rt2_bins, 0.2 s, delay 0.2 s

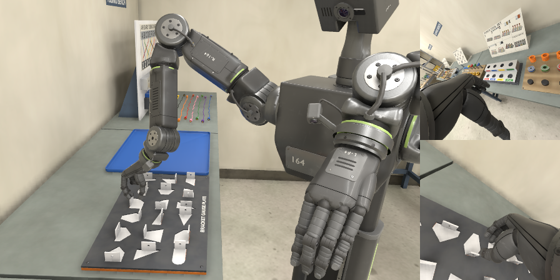R 316 -458 90, -1 6 -100, 38 -92 -6, 20, tips 13 23 105, 20 56 106, 5 56 105, -8 34 55, -18 33 50. L 459 116 324, 0 0 -100, -100 0 0, 81, tips 13 10 103, 18 -89 104, 3 -90 105, -11 -90 102, -24 -88 86. Base. Camera 797 218 571, -72 -60 -35, -65 76 4

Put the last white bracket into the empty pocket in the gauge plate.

0 105 101 132 127 128 99 193 128 128 128 128 128 128 128 128 128 128 128 128 128 128 128 128 128 128 128 128 128 0 128 128 128 128 128 128 128 128 128 128 128 128 128 128 128 128 128 128
